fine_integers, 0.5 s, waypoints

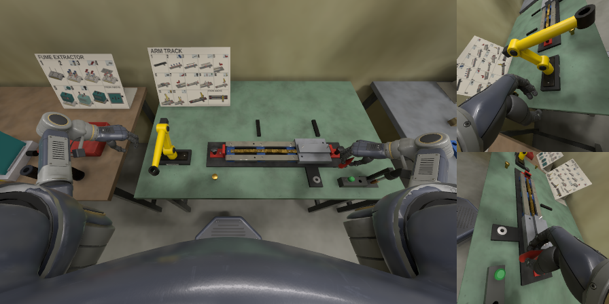R 381 -505 118, 0 -1 -100, 51 86 -1, 13, tips 16 32 125, 24 59 125, 6 61 126, -10 43 56, -22 42 51. L 443 428 134, 0 1 -100, -50 86 1, 32, tips 15 -23 125, 24 -70 125, 6 -70 126, -10 -40 66, -21 -39 59. Base. Head 0 62. Camera 97 -1 746, 47 0 -88, 0 -100 0
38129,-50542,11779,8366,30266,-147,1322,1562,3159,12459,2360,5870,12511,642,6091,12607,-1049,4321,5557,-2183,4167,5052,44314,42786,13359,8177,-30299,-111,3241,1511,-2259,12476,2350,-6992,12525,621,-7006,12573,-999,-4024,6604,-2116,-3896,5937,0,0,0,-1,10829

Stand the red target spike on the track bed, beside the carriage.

34678,-42473,11975,1652,31260,-79,1,1673,5261,11759,2187,5065,12250,570,4858,12069,-1020,4269,5567,-2137,4163,5052,44310,42811,13347,8177,-30300,-119,3251,1509,-2250,12469,2352,-6987,12527,623,-7000,12576,-1005,-4037,6601,-2087,-3885,5940,-10,4,0,7,10815
